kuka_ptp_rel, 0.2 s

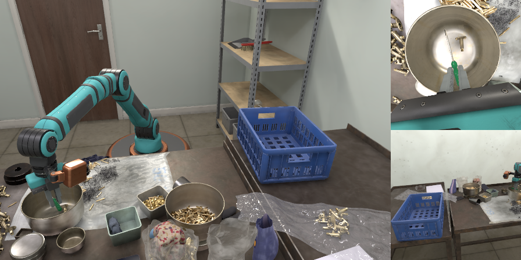R joints 20 37 58 0 85 -50, 949 -329 859, 0 0 -100, -50 87 0, 12. Camera 1737 -24 1511, -86 18 -47, 20 98 1

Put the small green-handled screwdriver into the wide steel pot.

PTP_REL {A1 0.04, A2 0.21, A3 3.26, A4 0.00, A5 -3.47, A6 -0.03}
GRIP(0.5)
